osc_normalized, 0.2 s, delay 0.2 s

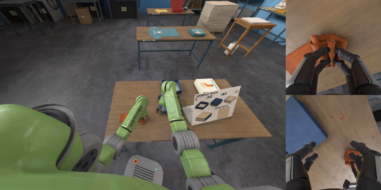R 533 -13 150, 0 0 -100, -96 26 0, 90, tips 18 -53 147, 18 53 147, -18 53 147, -18 -53 147. L 450 136 40, 0 0 -100, -19 -98 0, 0, tips 19 5 147, 18 -11 147, -18 -11 147, -18 5 148. Base. Camera 105 23 840, 58 18 -79, 30 -96 0

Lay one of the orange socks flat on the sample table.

[0.000, 0.000, 0.000, 0.000, 0.000, 0.000, -0.43, 0.000, 0.000, 0.000, 0.000, 0.000, 0.000, 0.000, 0.000, 0.000, 0.000, 0.000, 0.000, -0.008, -0.036, 0.011, -0.009, -0.016, 0.002, 0.68, 0.001, 0.161, 0.045, 0.000, -0.189, 0.071, 0.000, -0.181, 0.069, 0.000, 0.206, 0.072, 0.000, 0.000, 0.000]
